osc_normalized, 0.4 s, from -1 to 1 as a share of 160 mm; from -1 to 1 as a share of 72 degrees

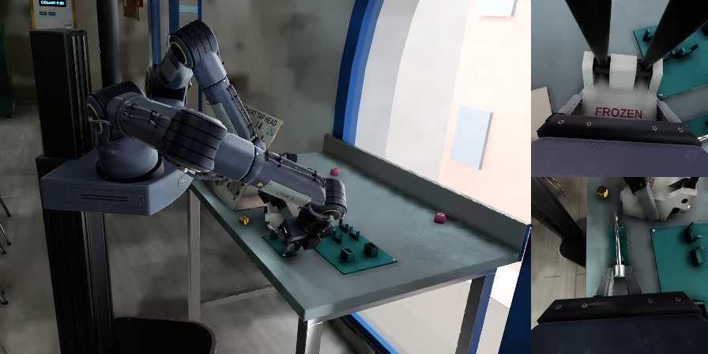R 471 -212 31, -30 54 -79, 87 49 0, 21. L 470 -7 21, 55 8 -83, 14 -99 0, 104. Base. Camera 449 -1210 563, -5 94 -34, 100 6 4

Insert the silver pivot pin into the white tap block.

[0.035, -0.015, 0.145, 0.001, 0.001, -0.024, 1.00, 0.000, 0.000, 0.000, 0.000, 0.000, 0.000, -0.71, 0.000, 0.000, 0.000]
